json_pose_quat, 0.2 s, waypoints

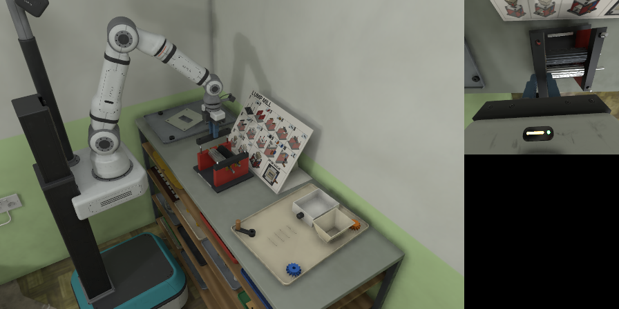R 471 -131 175, -1 0 -100, 1 -100 0, 20. Base. Camera -183 -1237 1018, 45 66 -60, 83 -56 0
{"arm": {"position": [0.471, -0.131, 0.175], "rotation": [0.002, -1.000, -0.007, 0.004], "gripper": 0.020}, "base": [0.000, 0.000, 0.000]}

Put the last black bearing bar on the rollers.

{"arm": {"position": [0.472, -0.132, 0.169], "gripper": 0.000}}
